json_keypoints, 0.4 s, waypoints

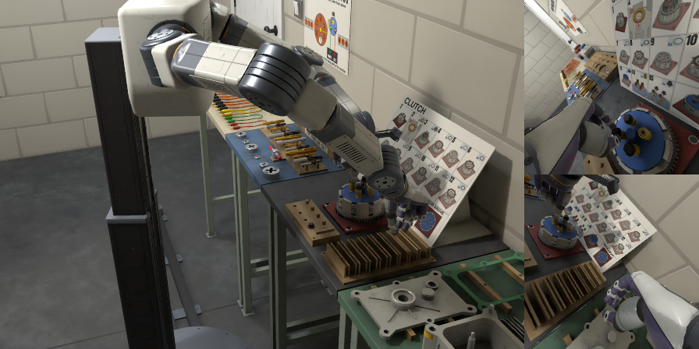R 567 -296 1022, 0 0 -100, 71 70 0, 10, tips 15 34 124, 23 59 125, 6 59 126, -10 40 66, -21 39 59. L 505 28 978, -1 0 -100, 2 -100 0, 1, tips 15 -35 124, 16 -59 126, 7 -43 73, -10 -40 65, -21 -39 59. Base. Camera 290 -1412 1746, -2 89 -46, 100 1 -2
{"right": {"points": [566.6, -296.0, 1141.8, 555.8, -306.6, 1021.8, 577.3, -285.6, 1021.7], "thumb": [15.3, 34.2, 124.4], "index": [23.2, 59.2, 125.0], "middle": [6.0, 59.3, 125.6], "ring": [-10.1, 40.0, 66.0], "little": [-21.4, 39.2, 59.3]}, "left": {"points": [506.1, 28.2, 1098.1, 505.2, 17.4, 978.1, 504.8, 38.4, 978.1], "thumb": [15.3, -35.0, 124.2], "index": [16.0, -58.9, 125.8], "middle": [6.7, -43.2, 73.2], "ring": [-9.9, -40.1, 65.3], "little": [-21.4, -38.8, 58.9]}, "base": [0.0, 0.0, 0.000]}

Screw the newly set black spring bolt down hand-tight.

{"right": {"points": [566.5, -296.6, 1141.6, 555.7, -307.1, 1021.6, 577.2, -286.1, 1021.6], "thumb": [16.1, 34.7, 124.4], "ring": [-10.1, 40.0, 65.5], "little": [-20.7, 39.3, 58.8]}, "left": {"points": [507.3, 27.9, 1098.9, 498.3, 19.7, 979.1, 512.8, 34.0, 978.8], "thumb": [17.3, -51.0, 117.2], "index": [19.0, -39.9, 117.8], "middle": [6.8, -43.3, 68.5], "ring": [-9.8, -40.0, 60.8], "little": [-19.9, -38.9, 54.9]}}
